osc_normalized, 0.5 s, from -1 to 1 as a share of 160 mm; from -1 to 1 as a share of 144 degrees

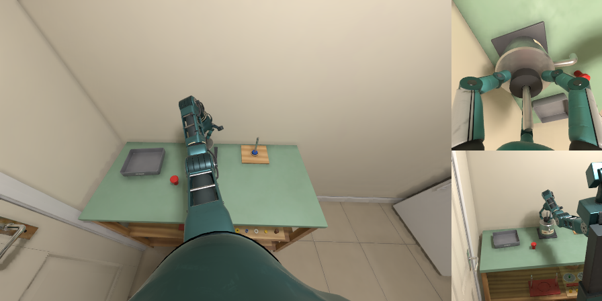R 688 70 146, 2 16 -99, -61 79 11, 60, tips 0 -40 152, 33 19 152, -31 18 152. Base. Camera 108 -7 714, 66 -6 -75, -9 -100 0

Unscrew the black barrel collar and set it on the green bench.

[-0.001, -0.004, 0.002, -0.002, 0.000, -0.185, 0.50, 0.000, 0.122, -0.043, -0.148, -0.081, -0.063, 0.134, -0.083, -0.062, 0.000, 0.000, 0.000]
